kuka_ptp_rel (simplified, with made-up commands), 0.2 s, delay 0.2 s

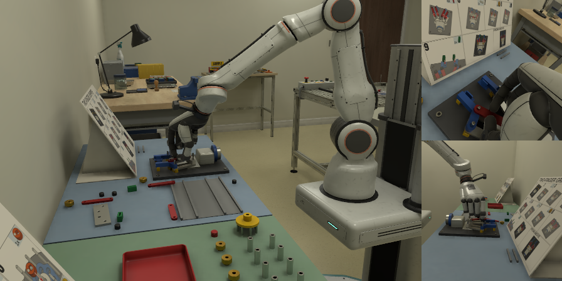R joints 25 4 122 -57 36 81, 532 -293 859, 15 4 -99, 25 -97 0, 2, tips 25 50 154, 26 81 156, 9 64 88, -14 60 80, -31 60 72. Torso joints 387. Base. Camera 765 870 1264, -28 -92 -28, -96 30 -2

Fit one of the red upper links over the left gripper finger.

GRIP(5.0)
SET_thumb({thumb_x 0.4, thumb_y -2.4, thumb_z 0.0})
SET_index({index_x -0.4, index_y 2.4, index_z -0.1})
